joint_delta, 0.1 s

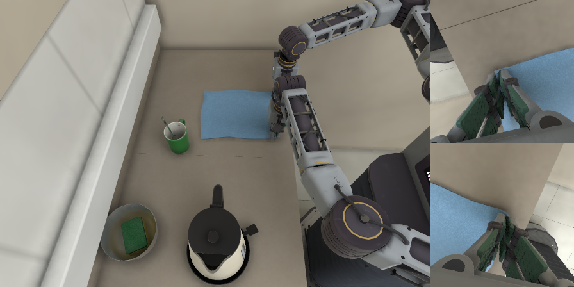R joints 43 96 -47 118 91 -82 -67, 444 -482 35, 6 0 -100, -100 -2 -6, 3. L joints 88 -20 -91 62 87 -84 -7, 462 -304 24, 3 -7 -100, 100 2 3, 6. Torso joints 304. Camera 603 253 810, 8 -53 -85, -100 -7 -5

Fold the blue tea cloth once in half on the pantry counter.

R503542495530523516499497 L505512510538501493525501
